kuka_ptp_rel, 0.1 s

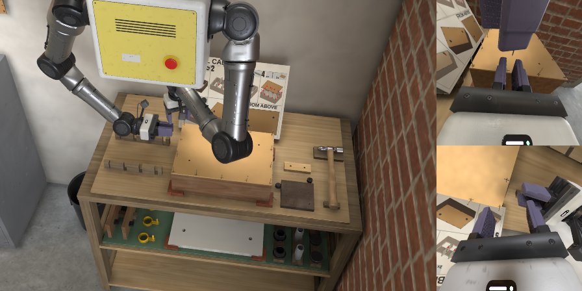R joints -25 6 -43 124 -13 -101 11, 148 -39 220, 0 0 -100, -47 88 0, 60. L joints 24 30 -114 86 33 41 166, 128 -9 166, 0 -100 0, -100 0 0, 14. Torso joints 611. Base. Camera -1106 -267 1416, 69 4 -73, 11 -99 5

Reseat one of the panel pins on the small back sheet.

R: PTP_REL {A1 0.97, A2 0.61, A3 -1.06, A4 -0.25, A5 0.59, A6 -0.19, A7 -2.13}
